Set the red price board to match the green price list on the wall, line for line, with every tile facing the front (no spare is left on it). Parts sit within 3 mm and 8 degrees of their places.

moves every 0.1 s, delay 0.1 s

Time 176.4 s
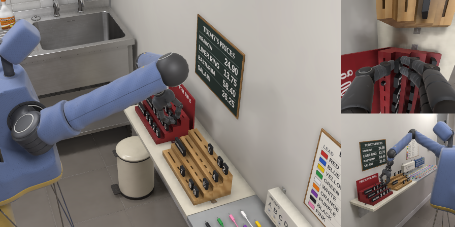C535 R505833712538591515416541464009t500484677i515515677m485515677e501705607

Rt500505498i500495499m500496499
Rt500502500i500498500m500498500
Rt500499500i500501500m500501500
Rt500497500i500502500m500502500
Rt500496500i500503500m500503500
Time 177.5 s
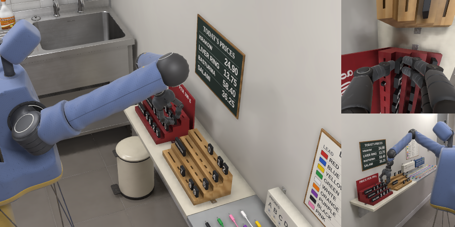C535 R505833712539591515416542464015t500483675i515521677m485521677e501705607

R500492501t500488503
R499484500t500488503m500499500
R498473498t500494501
R497464493t500503499i500501500m500501500
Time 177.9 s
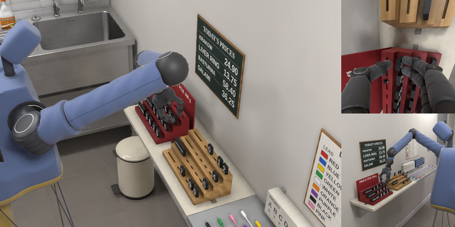C535 R505828712539591515416542464025t500471678i515519677m485520677e499702605

R500466477t500505499i500502501e494483467
R503476460500500500500e496489453
R505489451e500499444
R506499448m500501501e501507443
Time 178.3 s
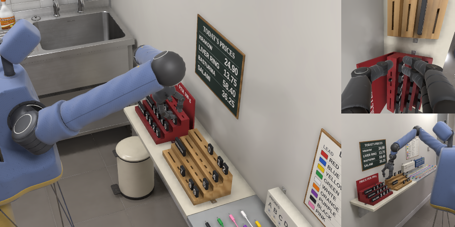C535 R507817697539591516417542465022t500476677i515521678m485521677e497696587

R507506448e501511444
R506508449e500515444
R506514453500500500500e500518448
R505520460e502523456
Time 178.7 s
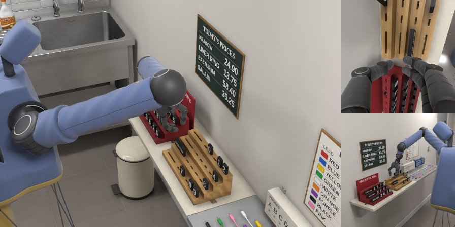C535 R510821676539591516417542465023t500476677i515521678m485522678e497702564

R504522475e504521474
R502520489
R500511499
R498503501
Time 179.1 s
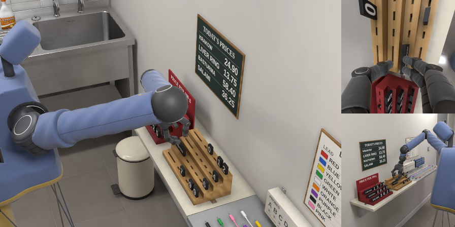C535 R512830669539591516416542465023t500476677i515521678m485522678e499708558

hold
hold
R499504499
R499511500
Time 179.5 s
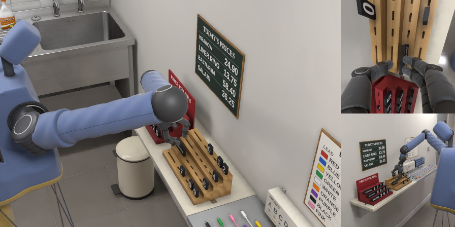C535 R512830668539591516416542465023t500476677i515521678m485522678e499708558

R499516500
R498517501
R498515500
R498511500
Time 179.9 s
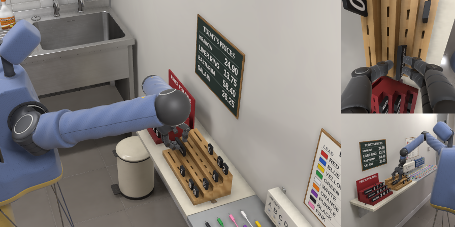C535 R512838668539591516416542465023t500476677i515521678m485522678e501713560

R499506500
hold
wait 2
Rt500505500i500495500m500494500
hold
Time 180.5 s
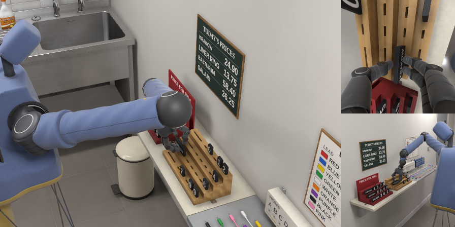C535 R512839668539591516416542465022t500476677i515521678m485522678e502714560

Rt500505500i500495500m500494500
Rt500505500i500495500m500494500
Rt500503499i500498499m500497499
Rt500508497i500494498m500493497
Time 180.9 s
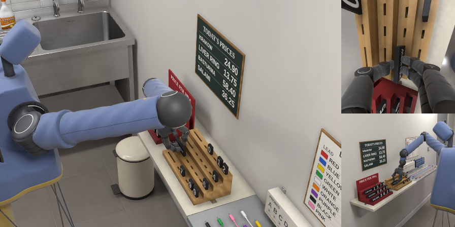C535 R512839668539591516416542465013t500481677i515517679m485516679e502714560

Rt500513494i500490496m500489495
Rt500514494i500489496m500488495
R498496501t500515494i500488495m500487495e499497499
R498490501t500514494
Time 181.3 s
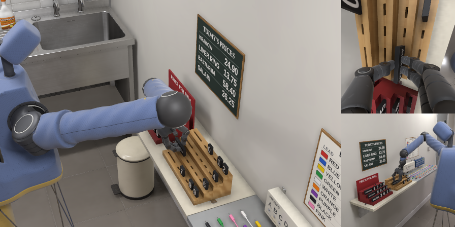C535 R512839668538591516416542464010t500483676i515516678m485516678e502713560

R498481501
R498473500
R496464505
R493457514e489475505
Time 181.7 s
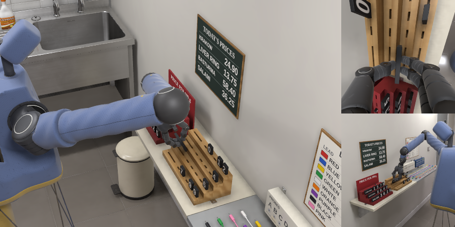C535 R511829669539591516416542465007t500485675i515515677m485514678e499708558

R491460528499500500500e492473522
R489469542e496477539
R488481551499500501500e500483549
R489487554499500502500e501489553
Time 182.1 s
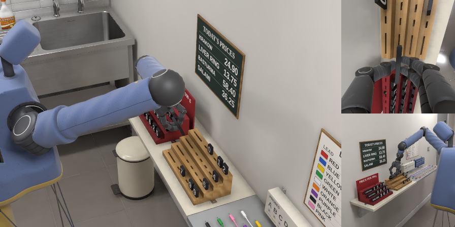C535 R507816685538591515416541464007t500485675i515515677m485514678e496697574

R489490554e501493552
R488491554500500501500e500495552
R488491554500500502500e498496551
R488491554500500502500t500511496e496498550
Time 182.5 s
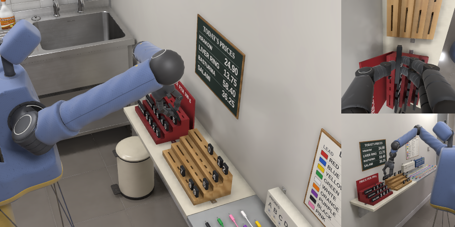C535 R503813707535592514415538464007t500485675i515515677m485514678e495693597

R488492554500500502500e494500550
R488492554500500502500e493501549
R488491554500499502500e491501549
R488491554500499501500
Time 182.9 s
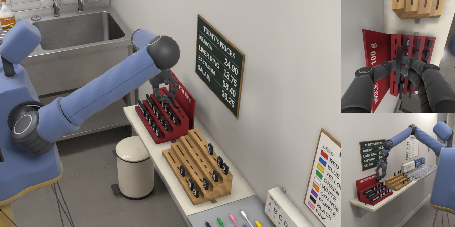C535 R498810730532594513414535463007t500485675i515515678m485514678e491692619

R488491554500500501500
R488491554500500501500
R488494554500500501500e484506549
R488499554500500501500e483508550
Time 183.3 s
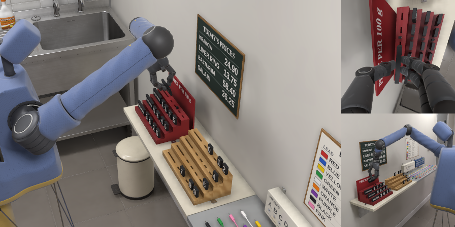C535 R493807753530595512413532463007t500485675i515515678m485514678e485693640

R489508548
R492520535
R496526520
R499523508
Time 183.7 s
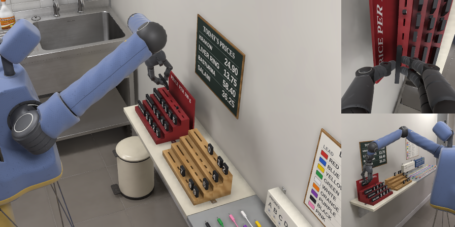C535 R490815769529595511413531463007t500485675i515515678m485514678e481699656

R499513501
R498505499
hold
hold
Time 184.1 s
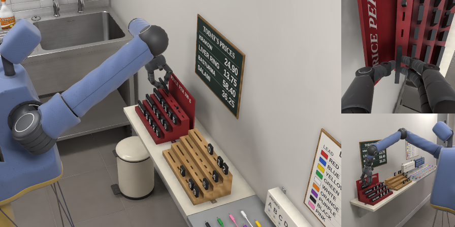C535 R490819769530595512413532463007t500485675i515515678m485514678e482702656

R499501500500499501500
R500503499
R500504499500499501500
R499505500
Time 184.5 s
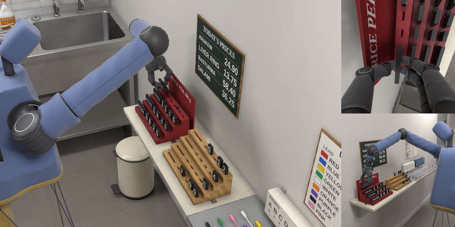C535 R491820769528595512413531462007t500485675i515515678m485514678e483703656

R498505500
R498505500
R498505500
R499504500
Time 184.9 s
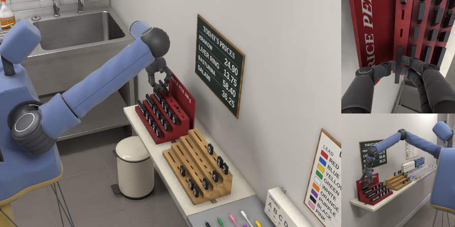C535 R490823769528595512413531462007t500485675i515515678m485514678e484704656

R499502500
hold
hold
hold
R501498502500500498500t500508497i500490496
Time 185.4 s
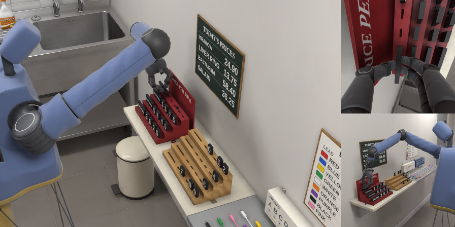C535 R491824768528595512413531462007t500485675i515515678m485514678e484705656

R503499503501500496500t500507498i500491497m500490496
R504500503502500495500t500506498i500492497m500491496e497499504
R504501502502500495500m500492497
R502502501502500494500t500507497i500494498m500493498
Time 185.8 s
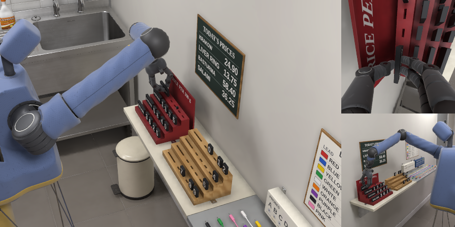C535 R492824769533593514414535462008t500483677i515514677m485514677e483704657

R499503501503500494500m500495499
R498504500503500494500i500496499
R498505500503500494500
hold
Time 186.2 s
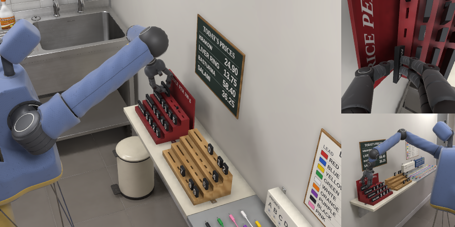C535 R492825769539590517417543464009t500482677i515514677m485514677e482704658

R499501501
hold
hold
Rt500504498i500498499m500497499
Rt500499500i500499500m500499500
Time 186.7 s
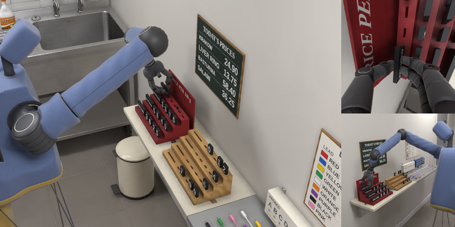C535 R492826769541589518418545464010t500482677i515514677m485514677e482704658

Rt500499500i500501500m500502500
Rt500498500i500503500m500503500
R499499501500500499500t500497499i500505500m500504500
Rt500496499i500506500m500506500
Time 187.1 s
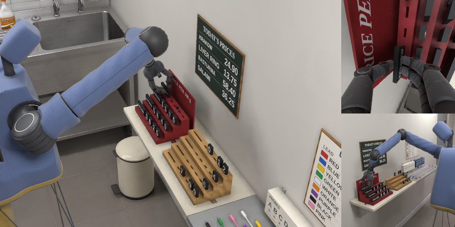C535 R493826769541589518418545464015t500479678i515516677m485516677e482704658

R498499500t500498499i500505501
Ri500503501
R498495500t500501500
R498488500
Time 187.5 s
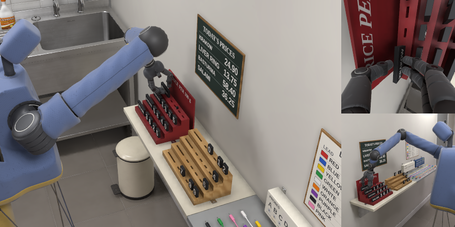C535 R493826769542589518419546464022t500476676i515521678m485521678e482703658

R498477499
R498465496e495482490
R503462485e498478480
R510467468
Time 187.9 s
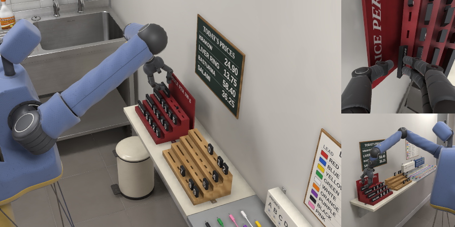C535 R492815768542589518419546464022t500477677i515522678m485521678e481695652

R517478456
R520489450
R521497449e517496451
R521498449
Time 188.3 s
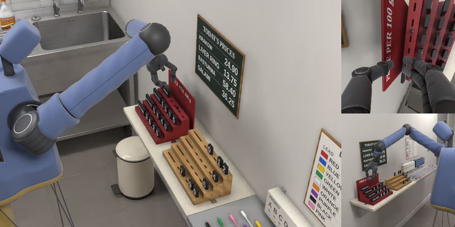C535 R500808749542589519419546464022t500477677i515522678m485521678e487691632

R520497449499501501500
R520498448e514502449
R520499448e511502448
R520499449e510504448
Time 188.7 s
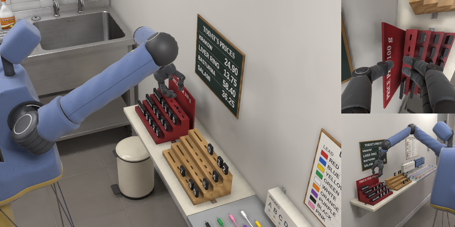C535 R510807727541589518418545465022t500477677i515522678m485521678e492690609

R521498449499500501500e508506447
R521497449e506506446
R520498449e504508446
R520498449e502509447
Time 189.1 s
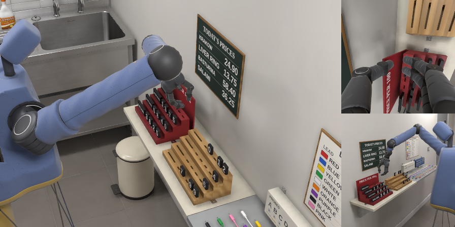C535 R519807705540590518418544464022t500477677i515522678m485521678e495692586

R520498448499500501500e501512446
R520498448e499513446
R520499449e496513447
R521498449499501500500
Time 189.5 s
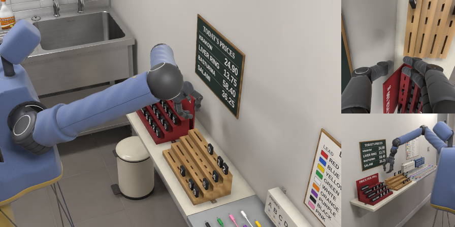C535 R528807683540590517417543464022t500477677i515522678m485521678e494696562

R521497449
R520498448e491517448
R520499449499500501500e489517450
R520497449e488519452
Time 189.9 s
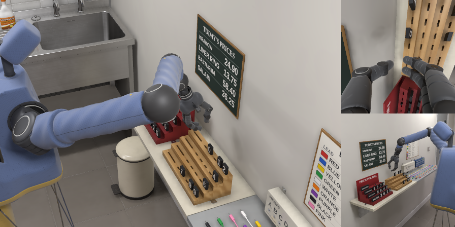C535 R538807661539590517417543464022t500477677i515522678m485521678e490703540

R520498449e487520453
R521498449e485520454
R521498449e484522457
R520499448499501500500e484524459
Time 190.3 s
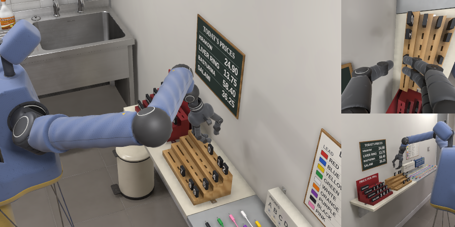C535 R547806639538591516417542464022t500477677i515522678m485521678e483711520

R520503451
R519510455e490537465
R515516465e494536473
R509520480
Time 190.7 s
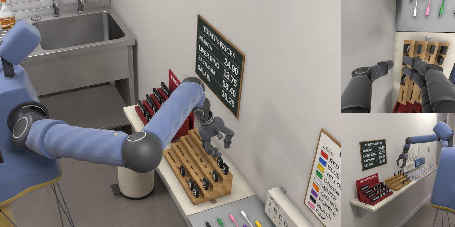C535 R556809619538591516416541464022t500477677i515522678m485521678e478724506

R503515494
hold
R498499501
hold
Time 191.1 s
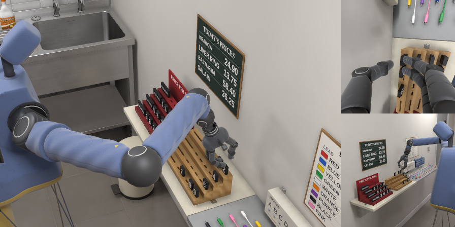C535 R558815616538591516416541464022t500477677i515522678m485521678e478726505

R499499500
R499502500
R499508501
R499514501
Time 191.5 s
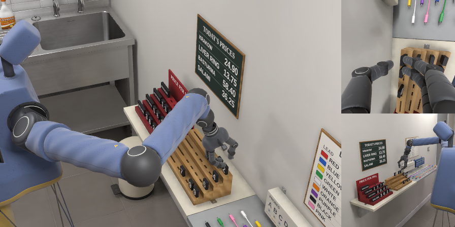C535 R558816616538591516416541464022t500477677i515522678m485521678e479727505

R499517500e503519495
R499517500e503520495
R499515500e502515496
R498509501
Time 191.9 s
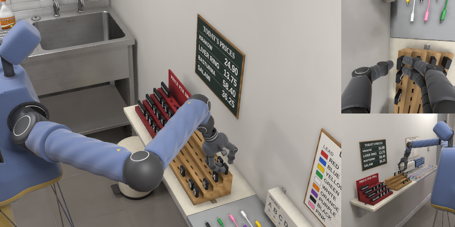C535 R558824616538591516416541464022t500477677i515522678m485521678e480732505

hold
hold
hold
hold
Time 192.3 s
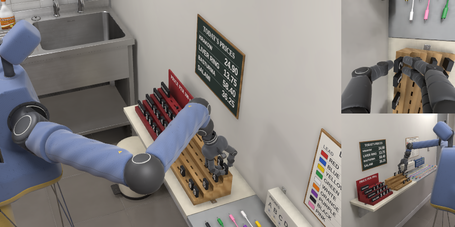C535 R558825616538591516416541464022t500477677i515522678m485521678e480733504

hold
Rt500504500i500497500m500497500
Rt500505500i500496500m500496500
Rt500505500i500496500
Rt500505500i500496500m500496500
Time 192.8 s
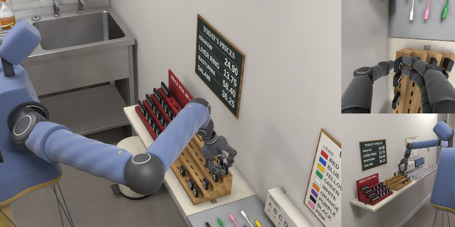C535 R558825616538591516416541464014t500481677i515518678m485518678e480733504

Rt500505500i500496500m500496500
Rt500501500i500501500m500501500
Rt500505498i500496499m500497499
Rt500511495i500492497m500493497
R499498501t500514494i500488496m500489496
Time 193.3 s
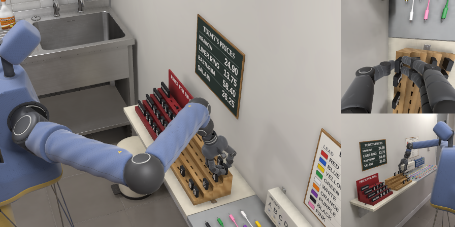C535 R558825616538591516416541464011t500484677i515518678m485518678e480733505

R499492500
R498485500i500488495m500488496
R498477501
R497472502
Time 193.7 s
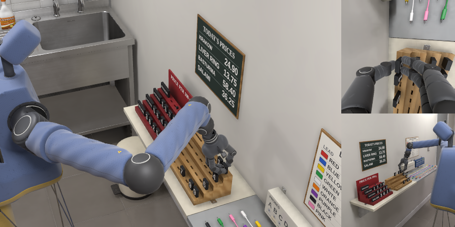C535 R558822615538591516416541464008t500486676i515516678m485516677e480732504

R493464508i500489496e498486503
R489459517e501480509
R483466531e508478520
R479479543e513477528
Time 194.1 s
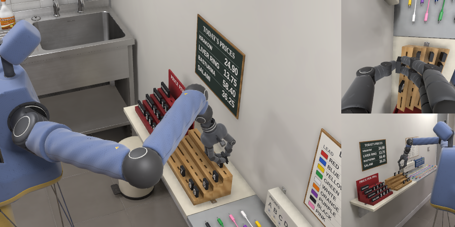C535 R555807620539591516416542464007t500486676i515516677m485516677e481724509

R478490549e517479535
R478495551e518482537
R477498551500500501500e518484539
R477499550e517485543
